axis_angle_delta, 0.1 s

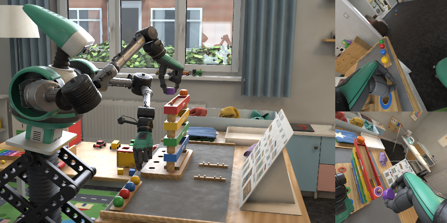R 525 -94 355, 0 0 -100, 82 57 0, 13, tips 14 26 124, 15 64 125, 7 45 63, -10 43 56, -22 42 51. L 403 -72 41, 4 -2 -100, -4 100 -2, 0, tips 15 -36 125, 16 -57 125, 6 -44 74, -10 -41 66, -21 -39 60. Base. Camera 731 -1541 549, -14 97 -19, 99 15 1

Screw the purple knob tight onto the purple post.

right position: 0.0 0.0 0.0; gripper: 0.0; thumb: 0.0 0.8 -0.1; index: 0.1 -0.8 -0.2; middle: 0.0 0.0 0.0; ring: 0.0 0.0 0.0; little: 0.0 0.0 0.0
left position: 0.1 0.6 -0.1; rotation: -0.37 0.35 0.86 1.8; thumb: 0.0 0.0 0.0; index: 0.0 0.0 0.0; middle: 0.0 0.0 -0.1; ring: 0.0 0.0 0.0; little: 0.0 0.0 0.0
